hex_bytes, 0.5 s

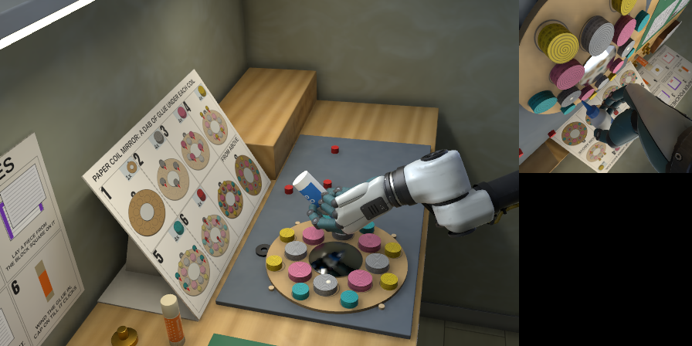R 76 592 832, -60 24 76, -65 40 -64, 29, tips 15 21 125, 23 65 126, 6 65 125, -10 43 56, -22 42 51. Base. Camera 684, -4 53 85, 100 7 0

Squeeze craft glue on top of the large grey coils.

84390F4E05516B9744D87800800800800800800800800800800800800800800800800800800
